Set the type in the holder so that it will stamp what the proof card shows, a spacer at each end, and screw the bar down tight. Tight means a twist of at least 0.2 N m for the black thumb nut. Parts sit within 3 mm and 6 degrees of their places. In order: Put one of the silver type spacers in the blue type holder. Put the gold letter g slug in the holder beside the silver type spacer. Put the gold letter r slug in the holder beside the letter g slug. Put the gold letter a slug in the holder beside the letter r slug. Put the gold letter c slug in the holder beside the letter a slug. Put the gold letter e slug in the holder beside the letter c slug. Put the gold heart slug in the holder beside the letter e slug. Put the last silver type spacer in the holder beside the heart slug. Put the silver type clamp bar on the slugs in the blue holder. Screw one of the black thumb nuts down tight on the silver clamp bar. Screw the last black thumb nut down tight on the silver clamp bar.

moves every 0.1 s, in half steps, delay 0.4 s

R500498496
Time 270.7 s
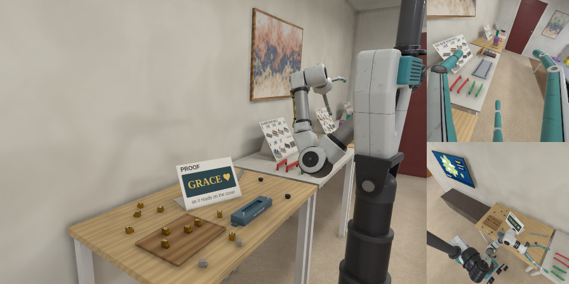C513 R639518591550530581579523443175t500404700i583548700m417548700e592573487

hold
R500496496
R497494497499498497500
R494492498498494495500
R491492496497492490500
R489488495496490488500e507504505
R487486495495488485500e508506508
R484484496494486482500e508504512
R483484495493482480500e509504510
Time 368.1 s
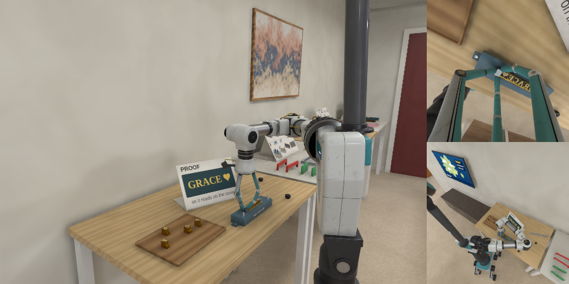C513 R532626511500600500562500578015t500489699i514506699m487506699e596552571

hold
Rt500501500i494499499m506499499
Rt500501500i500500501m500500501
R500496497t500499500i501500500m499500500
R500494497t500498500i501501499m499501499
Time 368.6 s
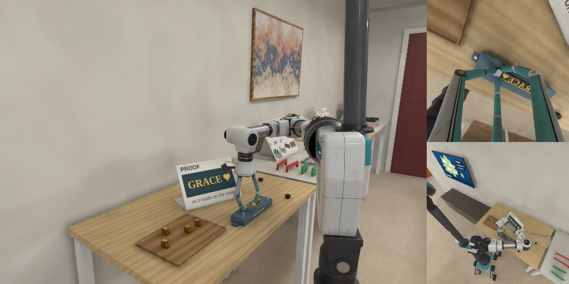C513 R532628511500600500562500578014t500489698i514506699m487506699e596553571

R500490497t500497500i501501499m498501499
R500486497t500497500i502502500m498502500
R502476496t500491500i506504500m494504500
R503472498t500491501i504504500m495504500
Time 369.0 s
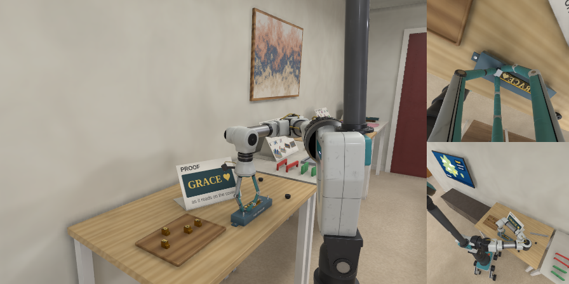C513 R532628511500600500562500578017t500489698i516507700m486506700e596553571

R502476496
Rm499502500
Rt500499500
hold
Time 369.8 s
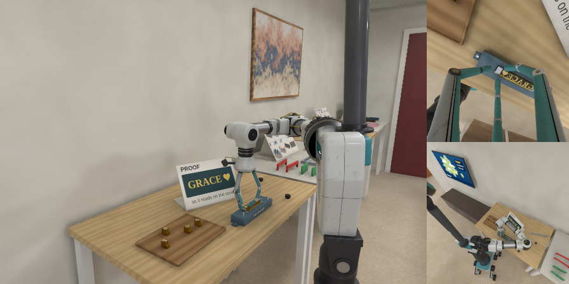C513 R532624511500600500562500578034t500477699i521512699m479512700e596552571

R539448548501512502500i503502500
R562452579501518502500
R578466601505524504500e682444463
R590482613506528505500
R592490616512532509500
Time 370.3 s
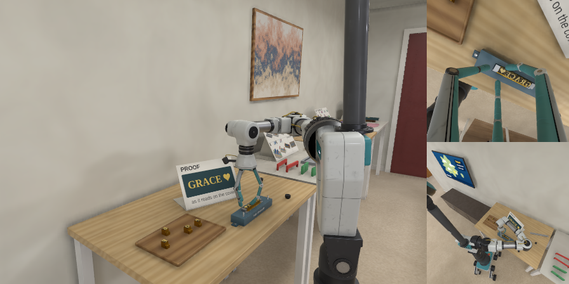C513 R534620513500600500564500577043t500472699i524514699m476514700e598551571

R595496617517534510500
R592498616525536514500
R585498617535538516500e636464398
R569498623536540515500e605478414
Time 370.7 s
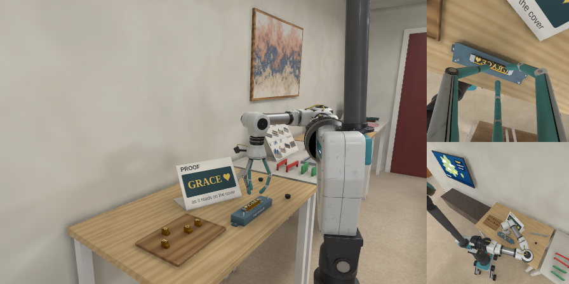C513 R546615530498600503574500568044t500472699i525514699m475514700e624542566

R551498632528540511500e570490440
R525498641517540510500e528498474
R501498644508542511500e500506503
R477498647504542512500e472514529
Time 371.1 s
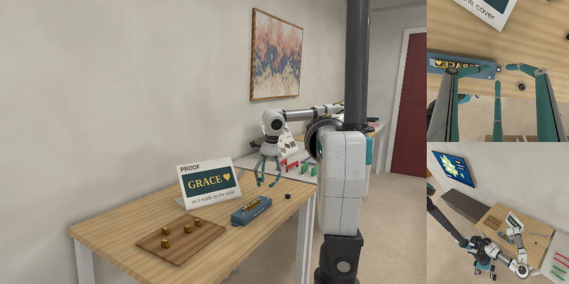C513 R561615551492598518586498550044t500472699i525514699m475514700e652534551

R459498643501540514500e451520544
R448498641497538512500e436524555
R443496640490538510500
R441496642482538506500
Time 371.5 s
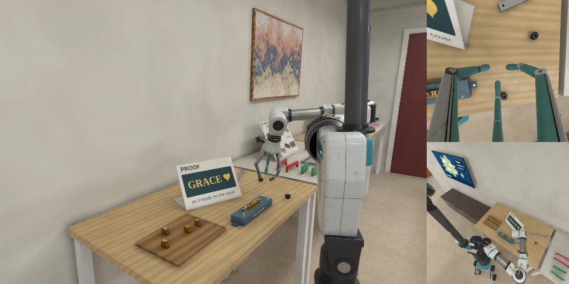C513 R565615576491595529596500528044t500472699i525514699m475514700e659533544

R439496643474536502500
R438498641472534499500
R440504637472532496500
R446518628474530495500
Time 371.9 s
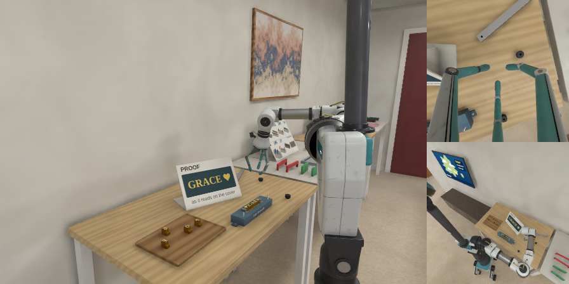C513 R556615600492596527600507506044t500472699i525514699m475514700e650537553

R452542613476526495500
R461564592482522496500
R476576561490516497500
R488570531498510497500
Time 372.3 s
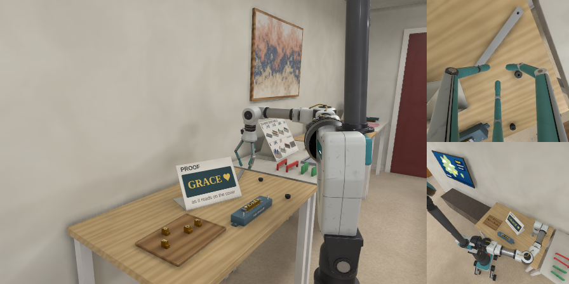C513 R546616623497599511599505485044t500472699i525514699m475514700e628542565

R500544510502506499500
hold
hold
hold
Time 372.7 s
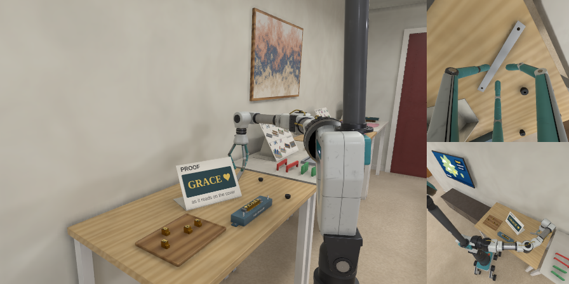C513 R540627638500600499596500472044t500472699i525514699m475514700e603549571

R502508499
R502520499
R503528500500498500500
R503528498
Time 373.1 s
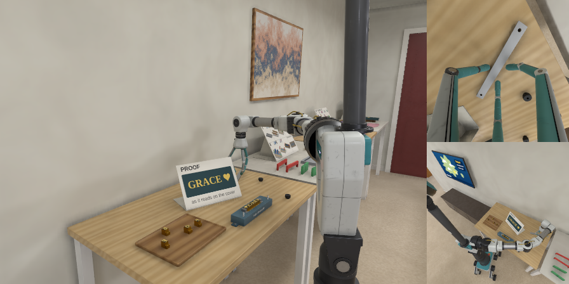C513 R540631638500600500596500471044t500472699i525514699m475514700e600550571

R503518498
hold
hold
Rt500502500i498499500m503499500
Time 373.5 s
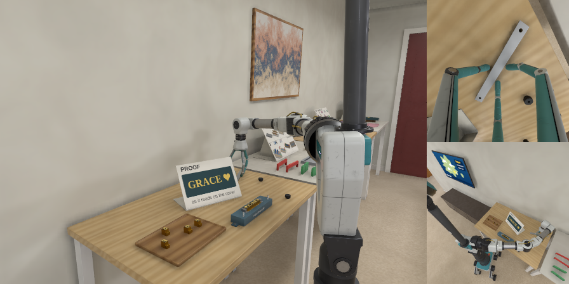C513 R540635639500600500596500471044t500472699i525514699m475514700e600551571

Rt500508500i493496500m508496500
Rt500511500i490494500m511494500
Rt500501500i499499500m502499500
Rt500504498i496497498m505496498
Rt500509497i492494496m509493496
